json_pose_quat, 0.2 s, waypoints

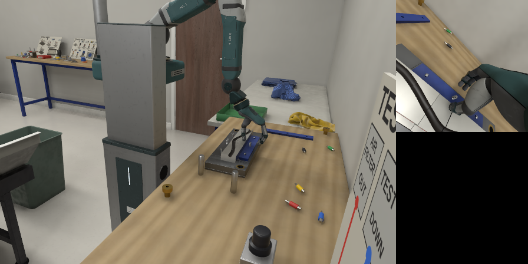R 76 -443 69, -3 5 -100, 4 -100 -5, 45, tips 16 16 124, 22 76 126, 5 76 125. Base. Camera -943 -670 490, 85 39 -36, 43 -90 4
{"arm": {"position": [0.076, -0.443, 0.069], "rotation": [0.025, -0.999, -0.023, 0.014], "gripper": 0.045, "thumb": [0.016, 0.016, 0.124], "index": [0.022, 0.076, 0.126], "middle": [0.005, 0.076, 0.125]}, "base": [0.000, 0.000, 0.000]}

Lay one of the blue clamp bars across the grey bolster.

{"arm": {"rotation": [0.025, -0.999, -0.022, 0.015], "gripper": 0.043, "thumb": [0.015, 0.018, 0.124], "middle": [0.004, 0.075, 0.125]}}
